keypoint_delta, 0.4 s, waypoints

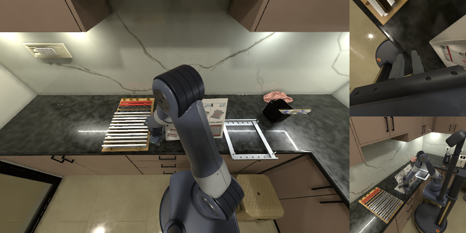R -101 691 339, 0 100 0, 35 0 93, 19. Base. Head 0 52. Camera 786, 0 78 62, 100 0 0

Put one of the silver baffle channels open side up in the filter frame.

R338523504514500497484501502 B500500500 E500500
